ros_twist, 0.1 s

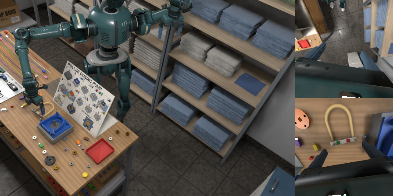R 329 -554 932, 0 -1 -100, 82 57 0, 110. L 397 232 1390, 0 0 -100, 0 100 0, 110. Base. Camera 1496 -473 2206, -60 35 -72, 38 92 12

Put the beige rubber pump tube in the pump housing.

right_twist: {linear: {x: -0.005, y: 0.000, z: -0.009}, angular: {x: 0.00, y: 0.00, z: 0.00}}
right_gripper: {position: 0.110}
left_twist: {linear: {x: 0.000, y: 0.000, z: 0.000}, angular: {x: 0.00, y: 0.00, z: 0.00}}
left_gripper: {position: 0.110}
cmd_vel: {linear: {x: 0.000, y: 0.000}, angular: {z: 0.00}}
